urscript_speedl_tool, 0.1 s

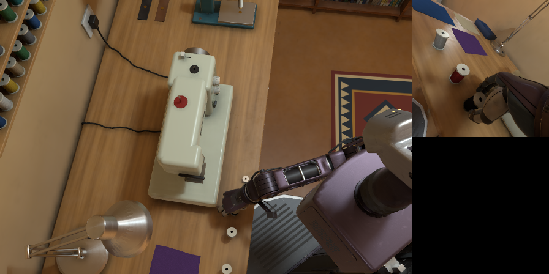R 24 1219 187, 0 100 0, -96 0 -27, 38, tips 13 14 104, 20 64 105, 6 65 105, -8 34 56, -18 32 50. Camera 1253, -5 94 33, 100 5 0

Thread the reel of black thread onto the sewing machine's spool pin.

speedl(in_tool([0.000, 0.000, 0.000, 0.00, 0.00, 0.00]), a=5)
rq_move(164)
set_thumb([0.000, 0.027, 0.000])
set_index([0.001, -0.023, 0.000])
set_middle([-0.005, -0.026, 0.000])
set_ring([0.000, 0.000, 0.000])
set_little([-0.002, 0.011, 0.001])
